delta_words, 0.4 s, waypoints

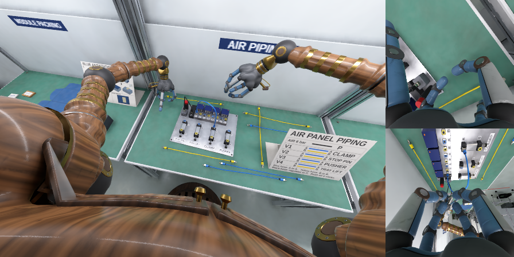R 207 532 558, -54 83 12, -77 -43 -48, 27, tips 0 -23 178, 23 0 179, 0 23 179, -23 0 179. L -206 780 702, -5 96 -29, -99 0 15, 20, tips 0 20 163, 144 0 160, 0 -20 163, -144 0 160. Base. Camera 871, 0 86 50, 100 0 0

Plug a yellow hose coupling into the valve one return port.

R right 1 up 1 away 9 tipaway 1 ccw 2 tipleft 1 open 1t500501500i500500500m500500500r500500500 L right 0 tipaway 0 open 1t500500500i503500497m500500500r497500497 B500500500
